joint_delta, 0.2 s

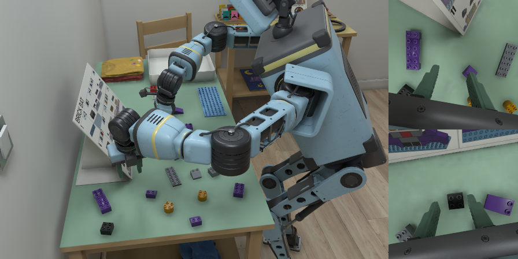R joints 125 -8 -106 68 85 -65 53, 567 131 58, 28 13 -95, 44 -90 0, 48. L joints 130 70 -101 88 -79 78 -37, 544 452 115, 12 -17 -98, -81 -59 0, 49. Torso joints 343. Base. Camera 125 1266 893, 20 -79 -57, -97 -24 -1

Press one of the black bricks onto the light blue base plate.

R497499499497497503500500 L468527504441480445606500 B500500500
